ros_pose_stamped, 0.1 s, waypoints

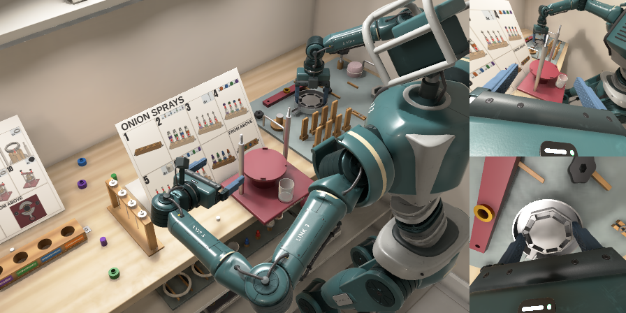R 544 -210 38, 0 0 -100, -71 -71 0, 87. L 327 362 203, 25 -95 -21, -97 -25 0, 109. Base. Camera -398 887 1057, 58 -46 -67, -64 -77 -3
right_pose: {position: {x: 0.5445, y: -0.2098, z: 0.0375}, orientation: {x: 0.924, y: -0.382, z: -0.002, w: 0.000}}
right_gripper: {position: 0.0866}
left_pose: {position: {x: 0.3275, y: 0.3621, z: 0.2028}, orientation: {x: 0.614, y: -0.475, z: 0.498, w: 0.386}}
left_gripper: {position: 0.1085}
base: {forward: 0.0000, left: 0.0000, turn_left: 0.000}

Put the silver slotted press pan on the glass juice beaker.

right_pose: {position: {x: 0.5397, y: -0.2013, z: 0.0979}, orientation: {x: 0.925, y: -0.379, z: 0.002, w: -0.002}}
right_gripper: {position: 0.0806}
left_pose: {position: {x: 0.3271, y: 0.3622, z: 0.2033}, orientation: {x: 0.614, y: -0.475, z: 0.498, w: 0.386}}
base: {forward: 0.0004, left: -0.0006, turn_left: 0.000}
